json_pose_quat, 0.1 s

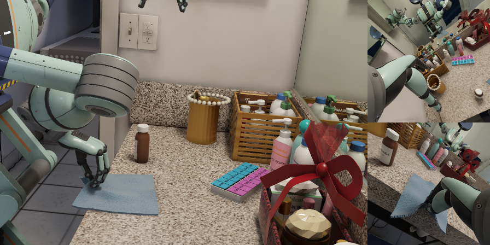R 324 -5 31, 16 0 -99, 99 2 16, 0, tips 14 38 125, 21 51 126, 4 52 126, -13 47 122. L 426 329 428, 0 0 -100, -100 0 0, 96, tips 15 12 123, 21 -106 124, 4 -106 125, -13 -107 122. Camera 553 -935 514, -3 95 -32, 100 6 8
{"right": {"position": [0.324, -0.005, 0.031], "rotation": [0.058, 0.696, 0.713, 0.057], "gripper": 0.000, "thumb": [0.014, 0.038, 0.125], "index": [0.021, 0.051, 0.126], "middle": [0.004, 0.052, 0.126], "ring": [-0.013, 0.047, 0.122]}, "left": {"position": [0.426, 0.329, 0.428], "rotation": [0.000, -0.707, 0.707, 0.001], "gripper": 0.096, "thumb": [0.015, 0.012, 0.123], "index": [0.021, -0.106, 0.124], "middle": [0.004, -0.106, 0.125], "ring": [-0.013, -0.107, 0.122]}}

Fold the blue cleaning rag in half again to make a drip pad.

{"right": {"position": [0.325, -0.014, 0.057], "rotation": [0.034, 0.672, 0.739, 0.036], "thumb": [0.017, 0.064, 0.115], "index": [0.019, 0.035, 0.119], "middle": [0.005, 0.043, 0.122]}}
